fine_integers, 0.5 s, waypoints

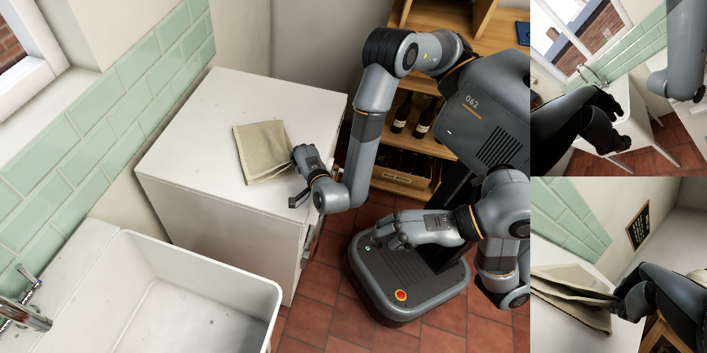R 489 -259 60, -11 -65 -76, -13 -74 66, 0, tips 17 36 124, 24 53 125, 6 50 126, -14 43 56. L 479 121 203, 22 -13 -97, -84 48 -26, 38, tips 17 -19 124, 26 -74 125, 6 -74 125, -13 -40 67. Camera 832 294 825, -24 -56 -80, -91 42 -2
48948,-25927,5977,24194,-2075,-756,0,1730,3578,12382,2398,5293,12539,560,5013,12598,-1354,4262,5645,47900,12133,20306,-15066,25870,-3388,3777,1702,-1949,12380,2597,-7366,12462,560,-7387,12467,-1309,-4006,6680

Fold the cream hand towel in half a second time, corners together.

49442,-26102,7379,23918,-2060,-762,0,2075,6693,10957,2290,3503,11720,560,3353,11509,-1330,4184,5688,47864,12096,20328,-15065,25925,-3547,3782,1660,-1922,12398,2645,-7348,12461,560,-7371,12462,-1326,-4004,6690
